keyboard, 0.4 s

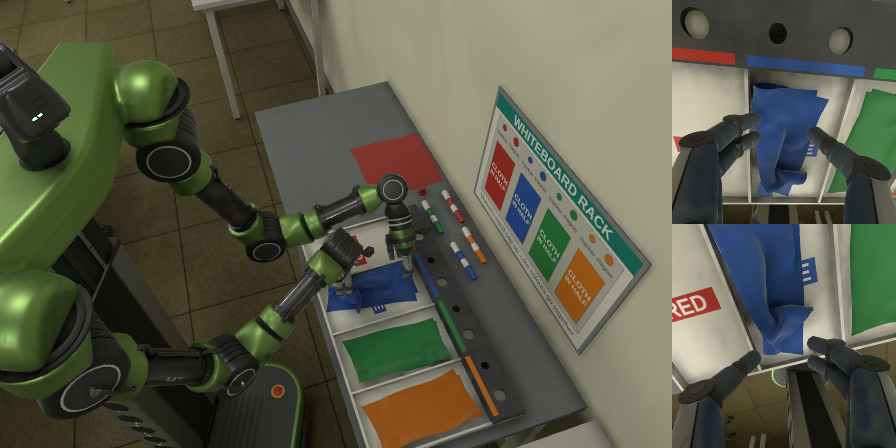R -46 1131 704, 1 100 -4, 13 -4 -99, 50, tips 0 -34 145, 12 33 146, -12 33 146. L 112 1142 757, 1 100 -5, 28 -5 -96, 51, tips 0 35 145, 12 -34 147, -12 -33 146. Base. Camera 1227, -4 78 62, 100 6 0

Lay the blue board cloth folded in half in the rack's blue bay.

R> d2 r3 s3 i2 q7 L> d3 r12 s5 i2 j1
